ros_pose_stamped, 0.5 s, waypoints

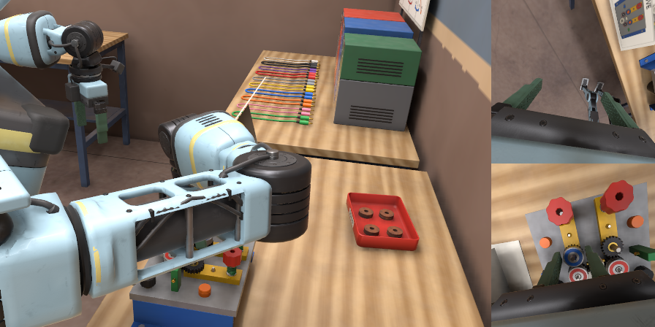R 473 3 107, 14 -15 -98, -75 -66 0, 44. L 411 381 208, 0 0 -100, 0 -100 0, 110. Base. Camera 29 -635 654, 58 68 -45, 78 -62 6
right_pose: {position: {x: 0.4732, y: 0.0027, z: 0.1070}, orientation: {x: 0.907, y: -0.408, z: 0.093, w: 0.040}}
right_gripper: {position: 0.0437}
left_pose: {position: {x: 0.4115, y: 0.3810, z: 0.2082}, orientation: {x: 1.000, y: 0.000, z: 0.000, w: 0.000}}
left_gripper: {position: 0.1100}
base: {forward: 0.0000, left: 0.0000, turn_left: 0.000}

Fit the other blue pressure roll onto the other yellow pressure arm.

right_pose: {position: {x: 0.4738, y: 0.0026, z: 0.1137}, orientation: {x: 0.907, y: -0.408, z: 0.093, w: 0.040}}
right_gripper: {position: 0.0435}
left_pose: {position: {x: 0.4115, y: 0.3811, z: 0.2083}, orientation: {x: 1.000, y: 0.000, z: 0.000, w: 0.000}}
base: {forward: 0.0002, left: 0.0002, turn_left: 0.000}
